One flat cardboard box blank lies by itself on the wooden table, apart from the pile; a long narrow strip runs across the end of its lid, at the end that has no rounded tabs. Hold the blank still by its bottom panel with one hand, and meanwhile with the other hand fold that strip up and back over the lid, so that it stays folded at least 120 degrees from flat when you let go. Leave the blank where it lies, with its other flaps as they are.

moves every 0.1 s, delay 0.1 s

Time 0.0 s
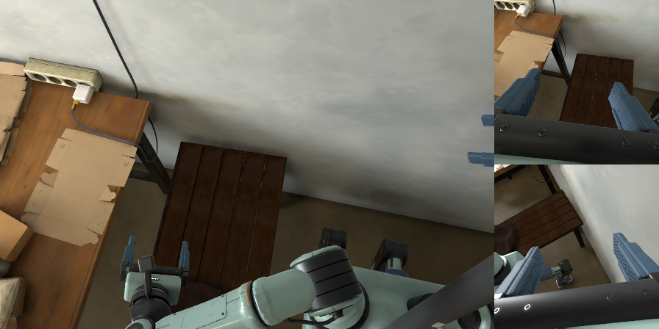C569 R622712344431563536550506586094e656670248 L451715290492560579597524492094e526665265

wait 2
L502502500499501499500
L505505500497502499500
L509510500495504498500
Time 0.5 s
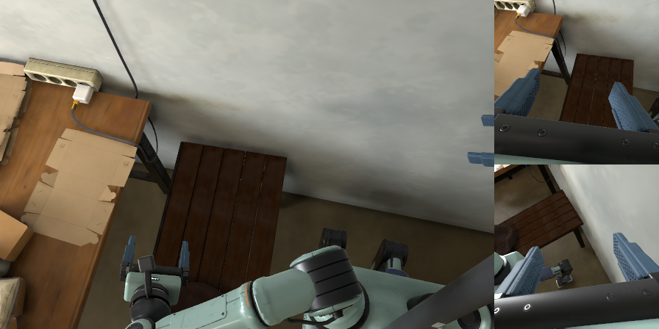C569 R622712344431563536550506586094e656670248 L451715290492560579597524492094e526665265

L513515499492506497500e503499499
L518519498490508496500e504499498
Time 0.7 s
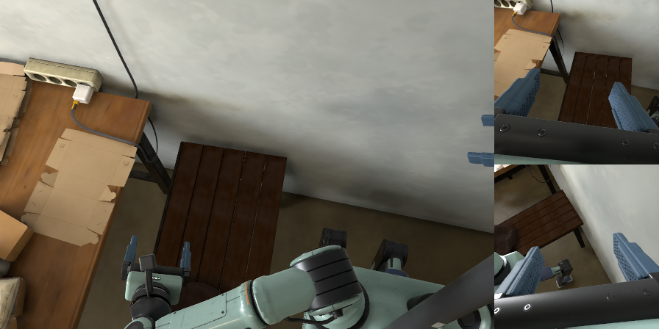C569 R622712344431563536550506586094e656670248 L452716290494562578597523490094e526665266

L522523496487510495500e505499497
L526526494485511495500e506499498
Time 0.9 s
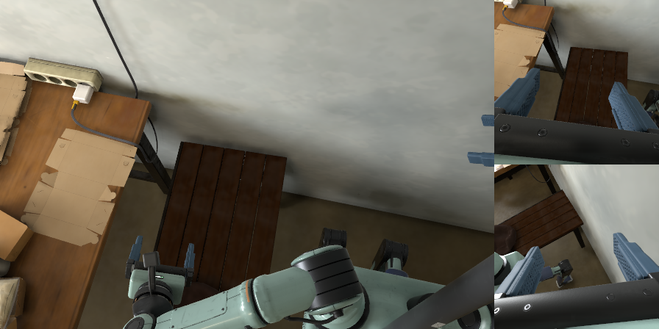C569 R622712344431563536550506586094e656670248 L454719290498566575597520485094e526665266

L530529491482513495500e507499499
L532530487479515495500e508499500
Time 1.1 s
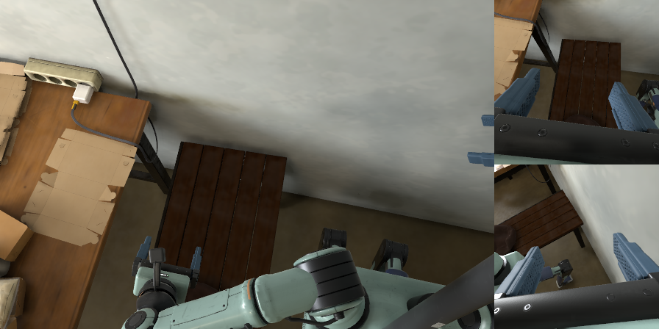C569 R622712344431563536550506586094e656670248 L458723289504571570596516478094e527665265

L534531482476518495500e508499500
L535530477473520495500e508499500
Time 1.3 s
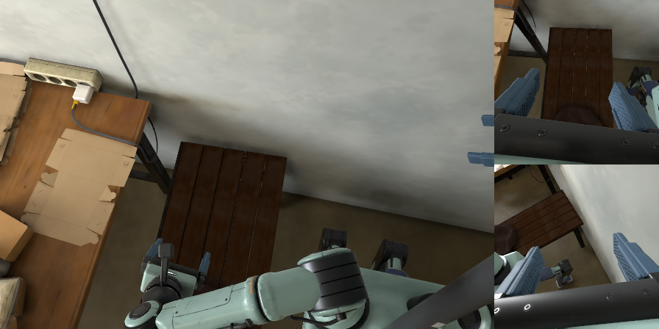C569 R622712344431563536550506586094e656670248 L463727287510578562595511470094e528665265

L534528471471522496500e509499500
L532525465469523497500e510499500
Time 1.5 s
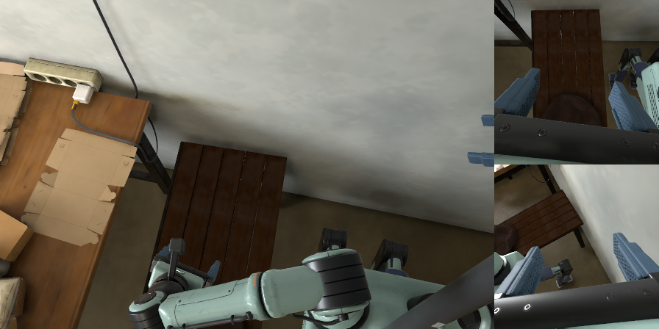C569 R622712344431563536550506586094e656670248 L468732284518585550591504459094e530665265

L527521459467525498500e511499501
L522516454465527500500e512499501
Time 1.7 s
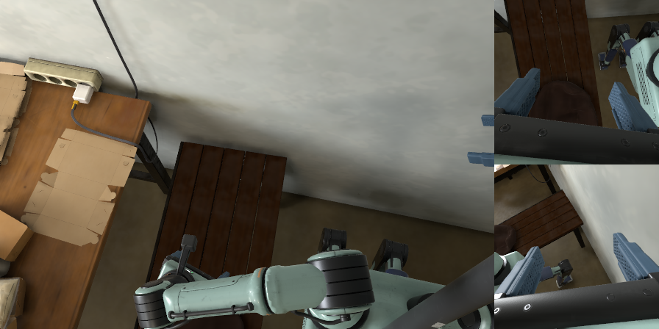C569 R622712344431563536550506586094e656670248 L473737279525591533586495449094e531664265

L515509451463529502500e513499502
L498503452465539506500e511499504
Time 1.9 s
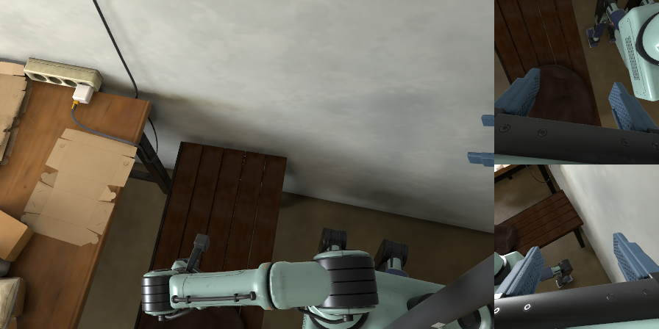C569 R622712344431563536550506586094e656670248 L477740272528595512578485439094e533664265

L475498459469555508500e505499508
L453494470472570507500e499500511
